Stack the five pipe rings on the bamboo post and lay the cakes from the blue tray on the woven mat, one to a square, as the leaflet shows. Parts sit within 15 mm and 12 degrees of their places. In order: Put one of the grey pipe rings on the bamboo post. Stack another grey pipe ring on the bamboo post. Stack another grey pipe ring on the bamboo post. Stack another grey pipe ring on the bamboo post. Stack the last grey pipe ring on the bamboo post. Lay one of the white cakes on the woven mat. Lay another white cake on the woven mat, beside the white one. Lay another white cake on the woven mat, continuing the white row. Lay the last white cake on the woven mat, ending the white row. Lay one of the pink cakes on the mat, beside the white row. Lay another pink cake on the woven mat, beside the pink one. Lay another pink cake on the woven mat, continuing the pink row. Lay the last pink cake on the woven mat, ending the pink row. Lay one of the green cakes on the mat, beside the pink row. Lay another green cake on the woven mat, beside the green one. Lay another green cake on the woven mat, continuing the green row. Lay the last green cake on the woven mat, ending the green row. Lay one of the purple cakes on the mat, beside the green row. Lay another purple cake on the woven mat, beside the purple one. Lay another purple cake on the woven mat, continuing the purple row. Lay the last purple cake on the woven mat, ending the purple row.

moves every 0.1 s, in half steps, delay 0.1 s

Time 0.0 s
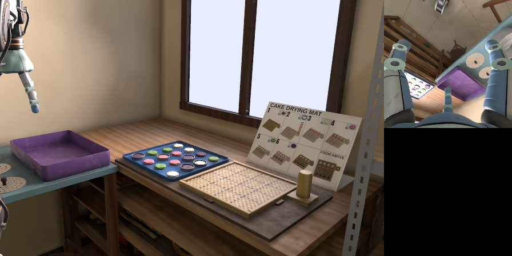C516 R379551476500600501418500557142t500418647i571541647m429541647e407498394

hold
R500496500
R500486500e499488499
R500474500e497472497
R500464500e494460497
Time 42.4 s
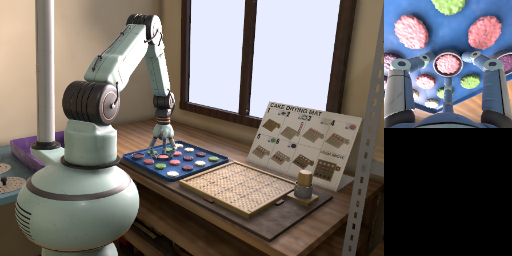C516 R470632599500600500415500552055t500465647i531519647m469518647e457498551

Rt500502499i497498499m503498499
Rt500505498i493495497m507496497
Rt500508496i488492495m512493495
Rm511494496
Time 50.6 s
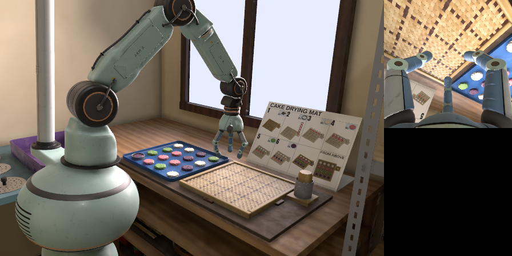C516 R535608546501600500423501563068t500458646i536521646m464521646e485484513

R408512552500510500500
R406512553500510500500
R406512553501510503500
R408512554501510503500
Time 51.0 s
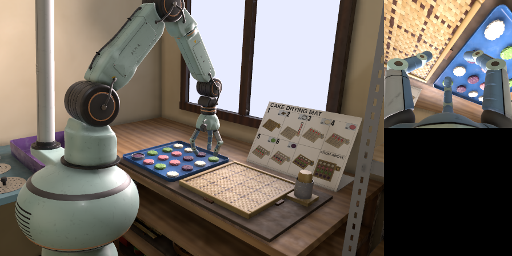C516 R514611558501600500428501569068t500458646i536521646m464521646e476481520

R408512554500510500500
R408512554500510500500
R406512553501510503500
R408512554501510503500
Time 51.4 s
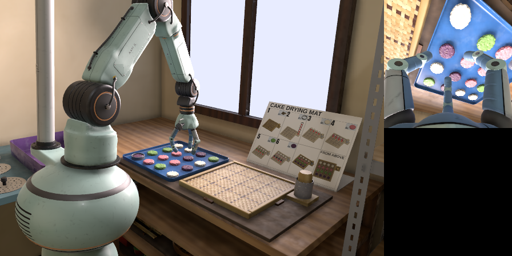C516 R491614572501600500434500575068t500458646i536521646m464521646e465480529

R408514554499510502500
R406514553500508500500
R408512554502508501500
R408512552501508503500
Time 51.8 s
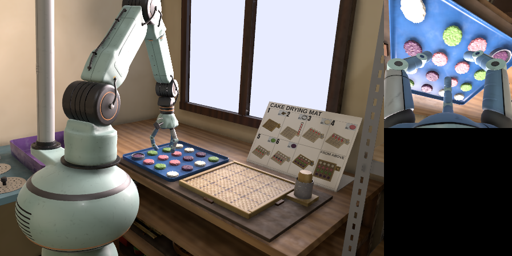C516 R473616582501600500439501579068t500458646i536521646m464521646e457482535

R408516554501506503500
R410520553500504500500
R414524550500504500500
R422526545502504501500
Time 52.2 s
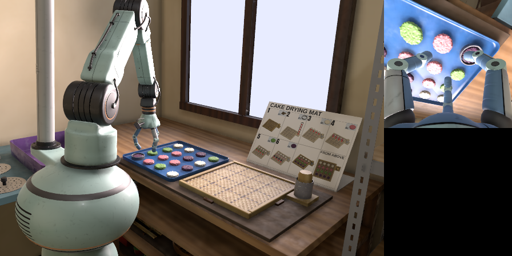C516 R453620594501600499443501582068t500458646i536521646m464521646e447486544

R446524533
R469518518
R486508507
hold
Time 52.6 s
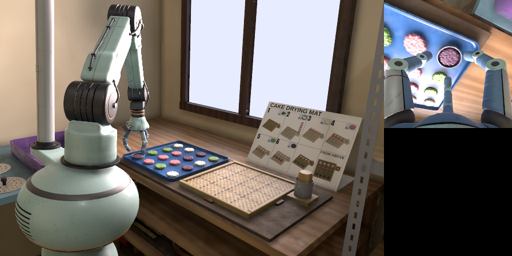C516 R442625600501600500444500583068t500458646i536521646m464521646e440491550

R500500500
hold
R500504500
R500522500
R498538499
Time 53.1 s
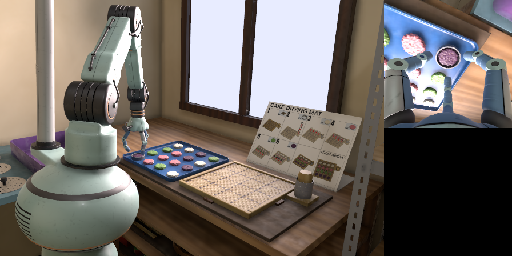C516 R442625600500600501444500583068t500458646i536521646m464521646e440492550

R500534500
R499522502
R500510500
hold
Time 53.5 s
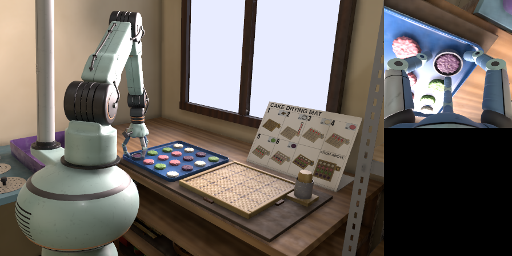C516 R442632600500600500444500583068t500458646i536521646m464521646e440496553

hold
Rt500506500i495497500m505497500
Rt500512500i490494500m510494500
Rm510494500
Rt500511500i490494500m510494500
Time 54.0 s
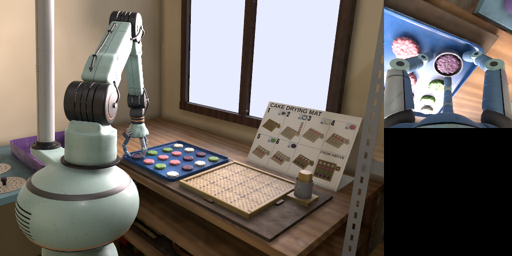C516 R442632600500600500444500583056t500465647i531518646m469518647e440496554

Rt500502499i497498499m503499499
Rt500505498i493495497m507496497
Rt500508496i488493495m512493495
Rt500509497i489493496
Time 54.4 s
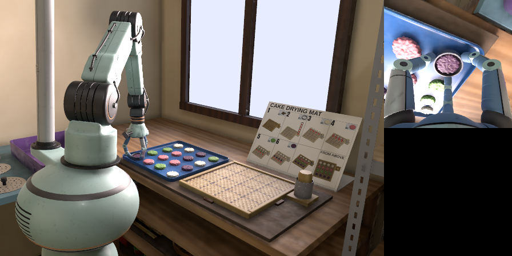C516 R442632600500600500444500583054t500465647i531518646m470517647e440496554

R500498500m511494497
R500484500
R500468500
R500456500
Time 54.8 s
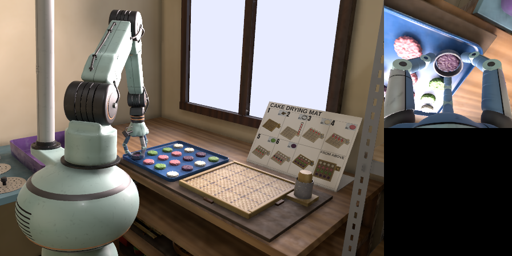C516 R442628600500600501444500583054t500465646i531518646m470517646e440494552

R500454500
R500470500
R500490500
hold
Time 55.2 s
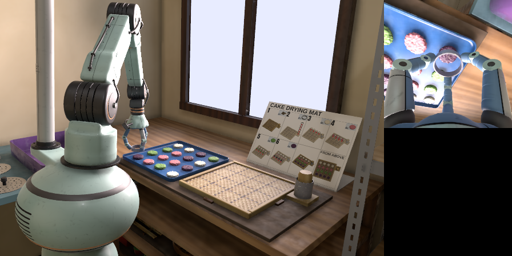C516 R442622600500600501444500583054t500465646i531518646m470517646e440490549

hold
R511500494
R528498483
R551498469
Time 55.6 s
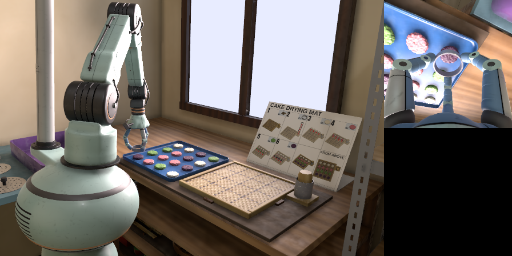C516 R445622598500600500444500583054t500465646i531518646m470517646e442489548

R572498460
R586498450
R592498448
R594498447
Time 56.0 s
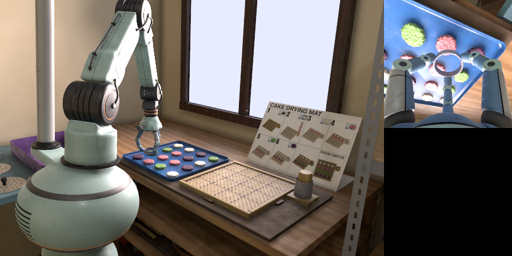C516 R460622590500600501444499583054t500465646i531518646m470517646e449487544

R594498447
R593498444498502499500
R595498445
R592498446
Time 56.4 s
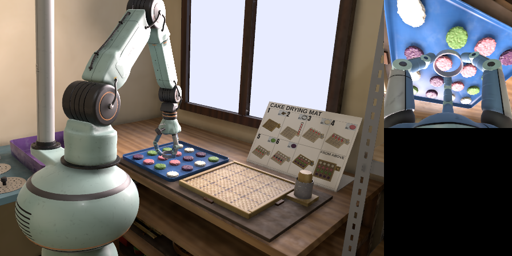C516 R483621576500600500445500583054t500465646i531518646m470517646e463485536

R592498446
R592498446
R594500447
R594498447
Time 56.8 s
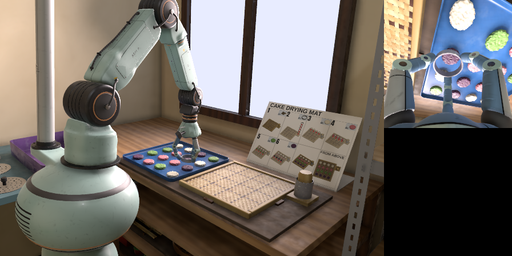C516 R504621564500600500445500583054t500465646i531518646m470517646e474485528

R592498446
R592494448
R592492448500500500500
R592488448
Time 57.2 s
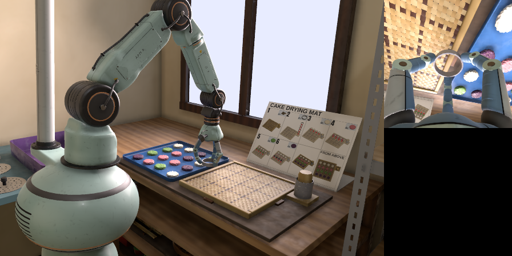C516 R524620552499600500444499583054t500465646i531518646m470517646e484487521

R594484447
R592480448
R590478447
R592472448
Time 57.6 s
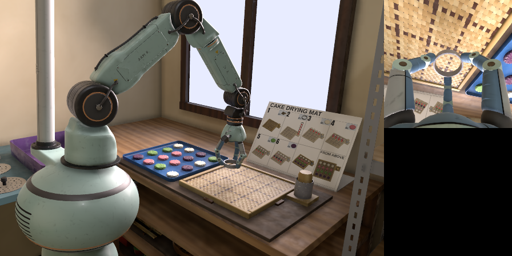C516 R545615540499600500445499583054t500465646i531518646m470517646e492490513

R589470449501500498500
R589468449
R589468449
R589472449
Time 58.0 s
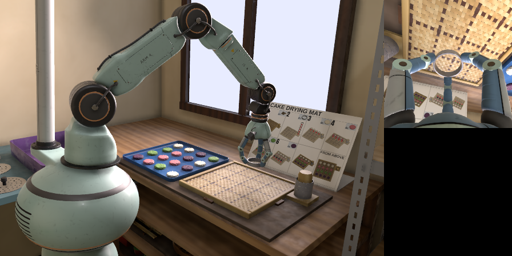C516 R565608529500600500444499583054t500465646i531518646m470517646e499494506

R592478448
R594484447
R592490448
R589498449
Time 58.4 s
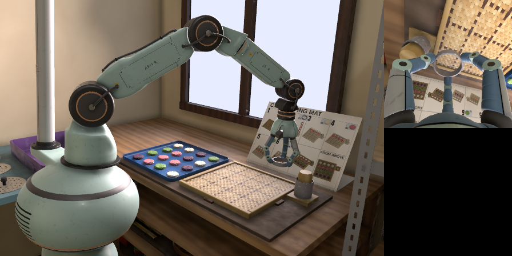C516 R582604518499600500445499583054t500465646i531518646m470517646e506502501

R580506456
R558506467
R536504480
R516500491
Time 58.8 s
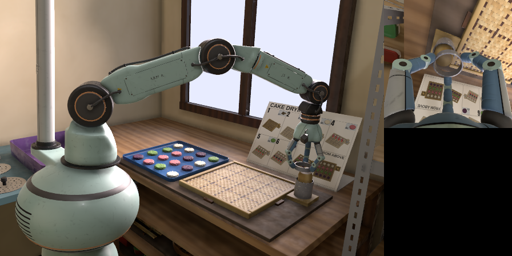C516 R597605510499600500445500583054t500465646i531518646m470517646e515517496

hold
R500500500
hold
R500502500
R500514500
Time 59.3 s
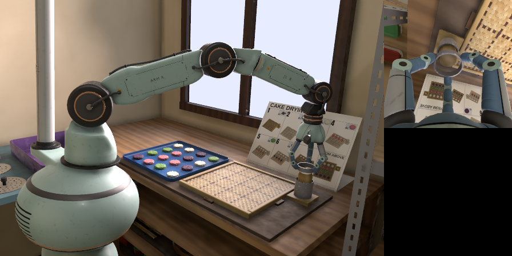C516 R599605509500600500445500583054t500465646i531518646m470517646e516520495

R500528500
R500530500
R500524500
R500522500
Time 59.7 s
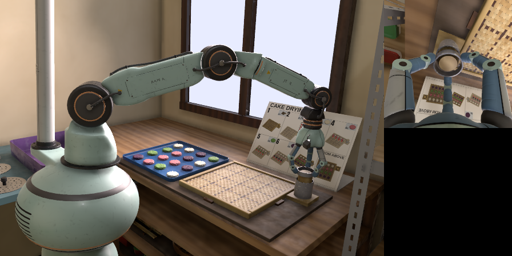C516 R599610509500600500445500583054t500465646i531518646m470517646e517522495

R500522500
R500518500
R500510500t500506499i492494498m508495498
R500504500t500502499i497498499m503498499
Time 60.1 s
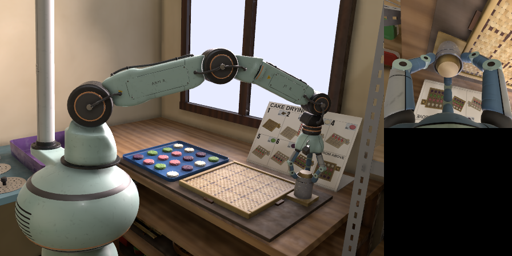C516 R599614509500600500445500583054t500465646i531518646m470517646e518524495

Rt500499500i501501500m499501500
Rt500497500i503502500m497502500
Rt500495500i504503500m496503500
Rt500494500i505503500m495503500
Rt500496500i503502500
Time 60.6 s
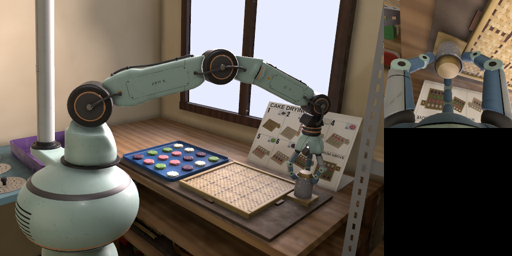C516 R599615509500600500445500583062t500461646i534520646m466519647e518524495

hold
hold
hold
R500486500
R497468503
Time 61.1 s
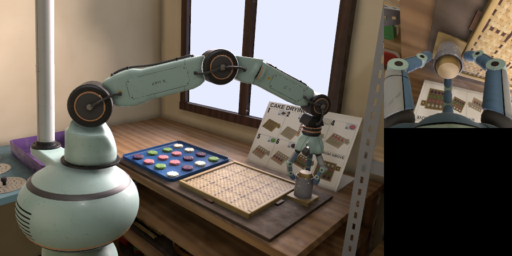C516 R599615509500600500445500583068t500458646i536521646m464521646e518524495

R484448513
R468440526t500504500i497498500m504498500
R445460547t500503500i496497500
R426486563t500503500i497498500
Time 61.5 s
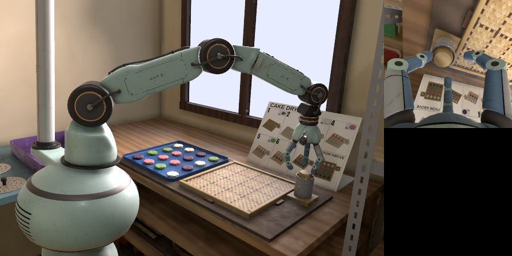C516 R595605512500600500445500583067t500459646i536521646m464521646e514515497

R416500570499502502500t500503499i496498499m504498499
R414506569499506502500t500500501i499500500m501500500
R414512569500508500500t500501500
R417516568500508500500t500500501i501500501
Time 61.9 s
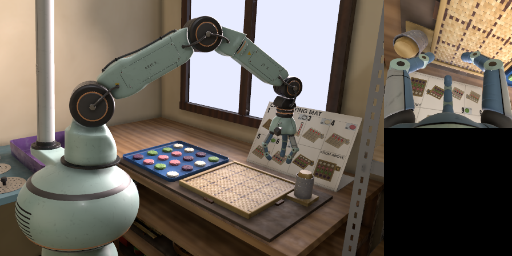C516 R578604527500600500447500585058t500462646i532519646m468518646e504501504

R416518570501508503500
R419520569501508503500
R419522569500508500500
R417522568500510500500
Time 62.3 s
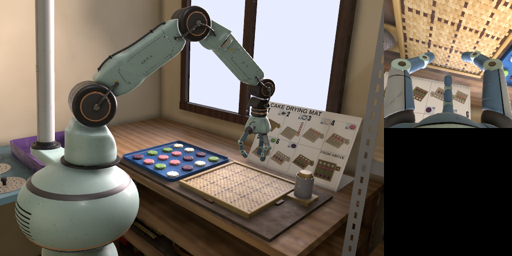C516 R559608542500600500452500588059t500462647i533519647m468519646e496494512

R417522568499510502500
R419522569499510502500
R420524567502510501500
R418524566502510501500
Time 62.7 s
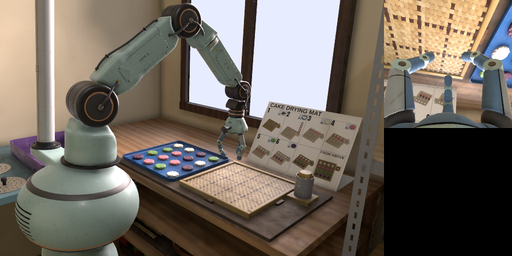C516 R539614559500600500460501591059t500462647i533519647m468519646e487492523

R417524568500508500500
R420528567500506500500
R424532562501506503500
R433532555501506503500
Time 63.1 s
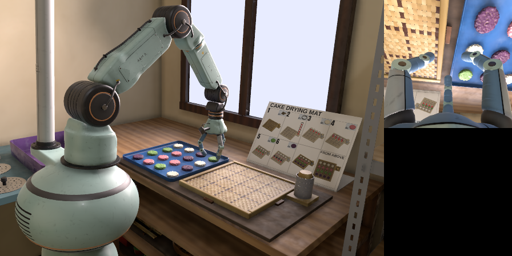C516 R523619573501600500465501593059t500462647i533519647m468519646e481493531

R452526539
R471518523500502500500
R487510512
hold
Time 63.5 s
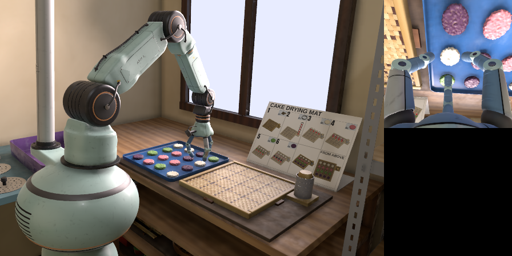C516 R512624582500600499468501595059t500462647i533519647m468519646e477496537

R500500500502500501500
hold
hold
R500520500
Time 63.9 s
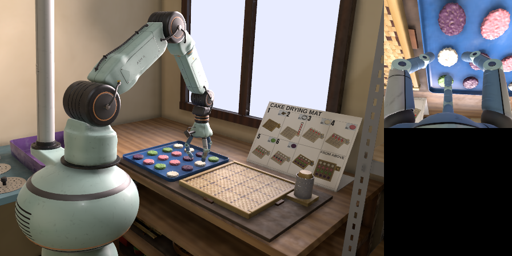C516 R511625582500600500468500595059t500462647i533519647m468519646e477496538

R500540500
R500536500
R500520500
R500508500
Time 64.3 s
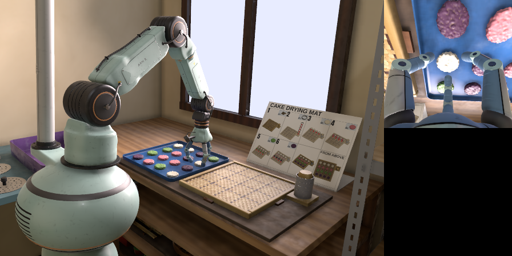C516 R511631582500600500468500595059t500462647i533519647m468519646e479500540

hold
hold
Rt500507500i494497500m505497500
Rt500513500i489494500m510494500
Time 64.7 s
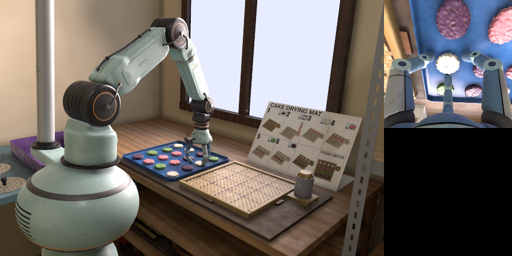C516 R511632582500600500468500595057t500464647i532518647m468519646e479501540

Rt500513500i489494500m510494500
Rt500510500
Rt500503498i495497498m504497498
R500502500t500506496i491494495m509494496
R500500500t500509495i487492494m512492494
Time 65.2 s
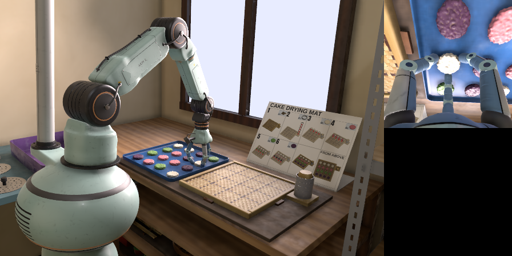C516 R511632582500600500468500595047t500471648i527516648m472517648e479501540

R500486500i488493495m512493495
R500468500i489494496
R500456500
R500452500
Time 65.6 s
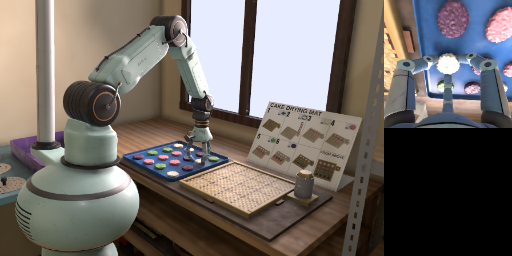C516 R511629582500600500468500595046t500470647i527515647m472516646e478499539

R500470500
hold
R500500500
hold
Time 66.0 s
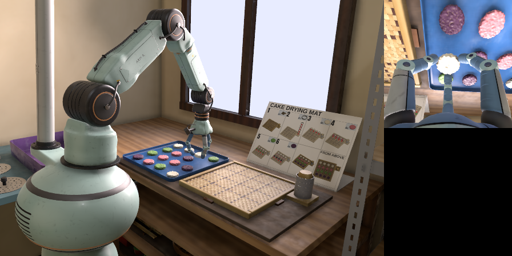C516 R511622582500600500468500595046t500470647i527516647m472516646e477495537

R503500499500498500500
R512498496500486500500
R524498492500474500500
R547498484500470500500
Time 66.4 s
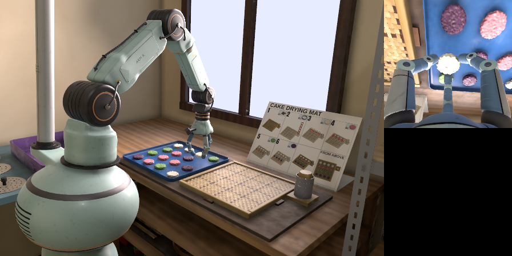C516 R512622582500600500464500593046t500470647i527516647m472516646e477495536

R570496476500468500500
R585496471500468500500
R592498470500468500500
R594502468501468498500
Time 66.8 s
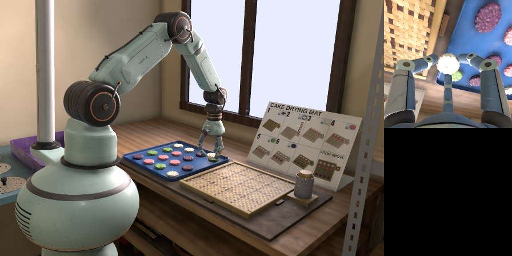C516 R529621576500600500440500580046t500470647i527516647m472516646e486499532

R592508470501468498500i489493496m512495496
R572522477500468500500
R547532484500472500500
R523532492501482498500
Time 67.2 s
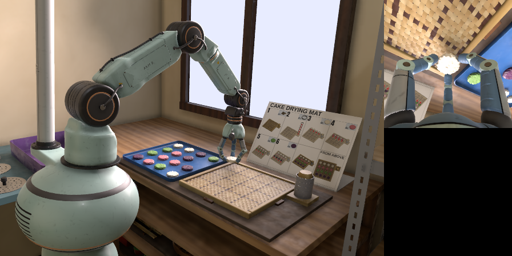C516 R546624570499600500422499563046t500470646i527515647m473516646e495508529

R508526497
R500518500
R499510502t500507498i491495497m509495497
Rt500502499i497498499m503498499
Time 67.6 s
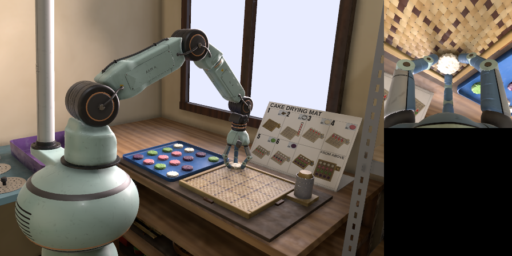C516 R548629570500600500419500559046t500470646i527515647m473517646e496510530

Rt500499500i501501500m499501500
Rt500497500i503502500m497502500
Rt500495500i504503500m496503500
Rt500493500i505503500m494503500
Ri503502500m497501500
